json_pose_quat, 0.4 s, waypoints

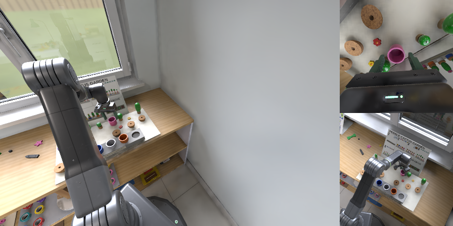R 576 -331 70, 0 0 -100, 79 61 0, 67. Base. Camera -120 -69 702, 43 -59 -69, -81 -59 0
{"arm": {"position": [0.576, -0.331, 0.070], "rotation": [0.001, -0.439, -0.898, -0.001], "gripper": 0.067}, "base": [0.000, 0.000, 0.000]}

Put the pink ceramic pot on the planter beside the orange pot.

{"arm": {"position": [0.576, -0.332, 0.048]}}
